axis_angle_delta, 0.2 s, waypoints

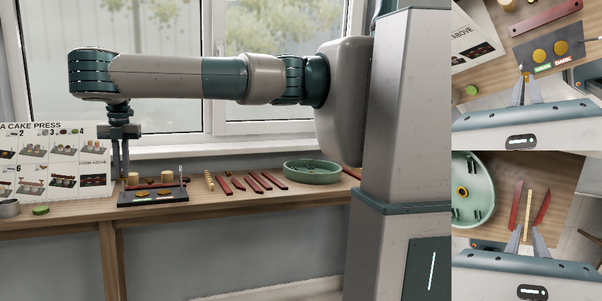R 527 -314 125, -1 -1 -100, 11 -99 0, 28. L 342 696 112, 0 1 -100, -9 -100 -1, 13. Base. Camera -671 491 401, 97 -14 -21, -14 -99 0

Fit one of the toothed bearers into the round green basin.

right position: 0.9 0.3 -4.4; rotation: 0.25 -0.30 0.92 1.8; gripper: 2.4
left position: 0.0 -7.8 -0.2; rotation: -1.00 0.07 -0.06 0.8; gripper: 0.0
base: 0.0 0.0 0.0
